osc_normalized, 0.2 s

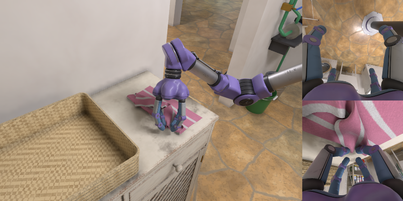R 637 -306 1026, 13 42 -90, -44 83 33, 34, tips 0 -25 178, 26 1 178, 0 28 179, -28 0 179. L 328 364 1309, 0 0 -100, 0 -100 0, 195, tips 0 110 179, 110 0 179, 0 -110 179, -110 0 179. Camera 851 246 1632, -19 -74 -64, -98 22 4

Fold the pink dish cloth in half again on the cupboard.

[-0.019, -0.008, -0.006, 0.000, 0.000, 0.000, 0.73, 0.000, 0.022, 0.001, -0.019, -0.002, 0.005, 0.000, -0.018, 0.001, 0.018, 0.000, 0.001, 0.000, 0.000, 0.000, 0.000, 0.000, 0.000, -1.00, 0.000, 0.000, 0.000, 0.000, 0.000, 0.000, 0.000, 0.000, 0.000, 0.000, 0.000, 0.000]
